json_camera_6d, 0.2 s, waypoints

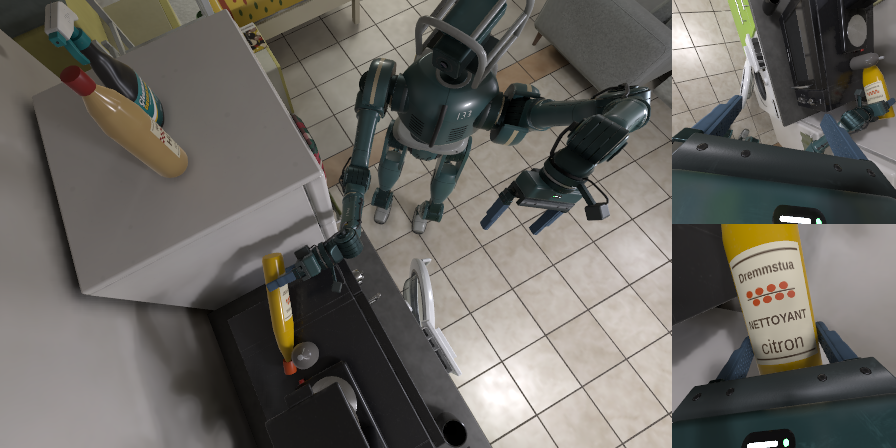R -153 145 816, -89 46 4, 0 9 -100, 83. L 359 3 655, -24 65 73, -97 -9 -23, 110. Camera 1215, -7 -31 -95
{"right": {"position": [-0.153, 0.145, 0.816], "rotation": [0.463, 0.883, 0.077, 0.002, 0.085, -0.996], "gripper": 0.083}, "left": {"position": [0.359, 0.003, 0.655], "rotation": [0.087, 0.758, -0.646, -0.968, -0.089, -0.235], "gripper": 0.110}}

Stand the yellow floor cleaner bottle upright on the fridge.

{"right": {"position": [-0.144, 0.139, 0.814], "rotation": [0.500, 0.863, 0.069, -0.007, 0.084, -0.996], "gripper": 0.075}, "left": {"position": [0.360, 0.001, 0.655], "rotation": [0.087, 0.758, -0.647, -0.968, -0.090, -0.235], "gripper": 0.110}}
